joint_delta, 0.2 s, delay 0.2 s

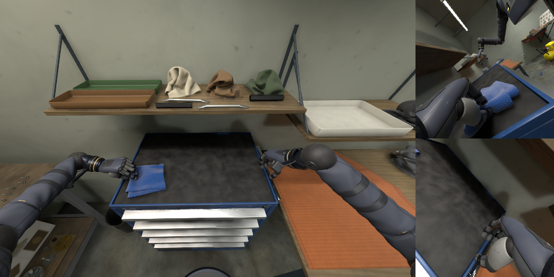R joints 25 55 -24 128 48 -81 29, 472 -243 1062, 0 -1 -100, 96 29 0, 37, tips 15 21 124, 21 73 126, 4 73 125, -13 73 122, -28 75 109. L joints 34 54 -36 62 134 -91 -101, 483 333 989, 0 -56 -83, 0 83 -56, 4, tips 14 -34 125, 17 -54 126, 4 -53 127, -13 -47 122, -28 -50 110. Torso joints 814. Base. Head 0 41. Camera 135 0 1534, 75 0 -66, 0 -100 0

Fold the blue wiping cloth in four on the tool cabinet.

R500500500500500500500501t500499500i500500500m500500500r499499500l500500500 L500500500500500500500522t501511500i504487500m500483499r500478501l500480500 B500500500
